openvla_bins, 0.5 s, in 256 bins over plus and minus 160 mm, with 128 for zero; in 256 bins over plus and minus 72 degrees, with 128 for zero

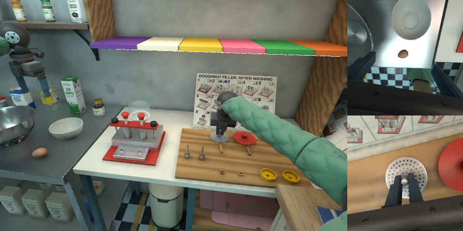R 227 82 891, 4 66 75, 99 7 -12, 13. L -557 -95 737, -1 87 49, 95 16 -28, 110. Base. Camera 551, 1 -87 -49

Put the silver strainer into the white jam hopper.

101 87 107 128 128 128 17 128 128 128 128 128 128 255 128 128 128
